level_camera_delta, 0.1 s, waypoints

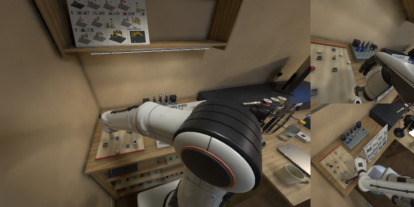R -149 580 478, -2 99 13, 49 -10 87, 52, tips 22 30 177, 34 103 178, 9 103 178, -14 57 94, -31 56 84. Base. Camera 1545, 0 61 80, 100 0 0

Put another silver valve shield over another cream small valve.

R504511461498498500501t500499500i500500500m500499500r500500500l500500500 B500500500
